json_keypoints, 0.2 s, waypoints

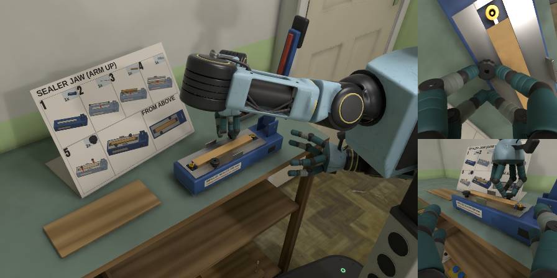R 206 196 93, 56 83 -2, 83 -56 1, 112, tips 19 -66 131, 19 66 131, -19 66 131, -19 -66 131. L 363 327 84, 0 0 -100, -97 22 0, 17, tips 19 16 130, 19 -18 130, -19 -5 130, -19 4 130. Base. Camera -430 750 757, 71 -33 -62, -39 -92 4
{"right": {"points": [138.7, 96.1, 94.3, 150.8, 232.4, 92.1, 260.2, 159.1, 92.9], "thumb": [18.6, -65.9, 131.1], "index": [18.6, 65.7, 131.2], "middle": [-18.6, 65.7, 131.2], "ring": [-18.6, -65.8, 131.2]}, "left": {"points": [363.6, 327.3, 203.7, 345.3, 331.1, 83.7, 381.6, 322.8, 83.7], "thumb": [19.3, 15.7, 130.0], "index": [18.6, -17.7, 130.5], "middle": [-18.6, -4.9, 130.0], "ring": [-18.6, 4.5, 129.9]}, "base": [0.0, 0.0, 0.000]}

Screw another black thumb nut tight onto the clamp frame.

{"right": {"points": [138.7, 96.3, 94.2, 150.8, 232.6, 91.9, 260.2, 159.3, 92.9], "thumb": [18.6, -65.8, 131.2], "ring": [-18.6, -65.7, 131.2]}, "left": {"points": [365.3, 327.3, 204.1, 354.5, 330.3, 84.1, 375.7, 323.6, 84.1], "thumb": [17.7, -10.4, 116.9], "index": [21.6, 22.3, 103.5], "middle": [-18.6, 30.4, 100.9], "ring": [-18.6, -31.0, 100.8]}, "base": [-0.1, 0.0, 0.000]}
